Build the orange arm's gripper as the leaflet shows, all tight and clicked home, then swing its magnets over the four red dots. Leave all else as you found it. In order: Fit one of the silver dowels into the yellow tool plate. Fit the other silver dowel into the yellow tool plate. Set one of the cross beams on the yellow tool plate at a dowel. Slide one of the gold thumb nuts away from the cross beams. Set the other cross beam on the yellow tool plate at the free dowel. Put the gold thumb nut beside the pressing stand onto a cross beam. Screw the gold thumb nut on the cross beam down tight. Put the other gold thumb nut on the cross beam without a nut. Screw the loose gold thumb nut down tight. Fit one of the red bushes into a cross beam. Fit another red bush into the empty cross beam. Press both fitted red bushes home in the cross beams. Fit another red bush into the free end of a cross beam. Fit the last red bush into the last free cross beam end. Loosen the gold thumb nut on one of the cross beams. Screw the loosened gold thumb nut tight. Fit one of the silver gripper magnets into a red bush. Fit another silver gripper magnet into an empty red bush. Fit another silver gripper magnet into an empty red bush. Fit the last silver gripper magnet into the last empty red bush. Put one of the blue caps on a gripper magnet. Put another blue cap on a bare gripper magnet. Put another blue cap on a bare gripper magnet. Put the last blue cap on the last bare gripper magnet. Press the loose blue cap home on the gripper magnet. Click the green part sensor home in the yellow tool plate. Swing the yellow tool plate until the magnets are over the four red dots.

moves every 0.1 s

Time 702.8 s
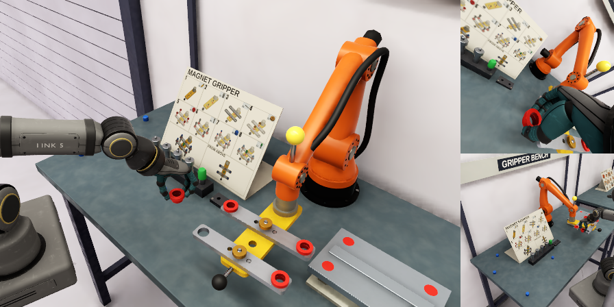C536 R476641406499600499591501542029t513517604i518558605m503559605e382581365

R529502473
R528503472
R526509474
R524514477
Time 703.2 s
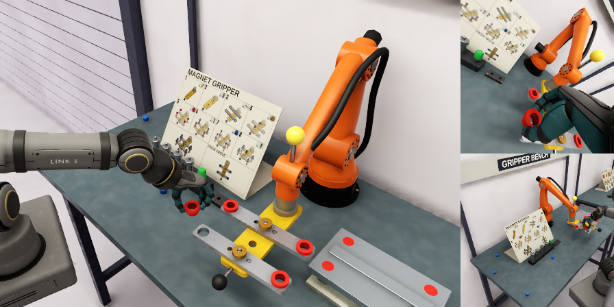C536 R485642397499600499591501542029t513517604i518558605m503559605e389585361

R518518483
R512519489
R506516494
R503513497
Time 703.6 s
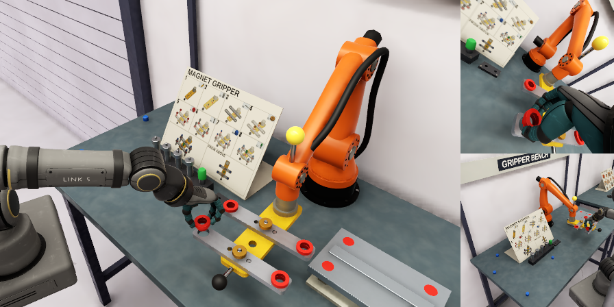C536 R490648393499600499591501542029t513517604i518558605m503559605e394588358

R501508500
R501504500
hold
R500500500500499500500
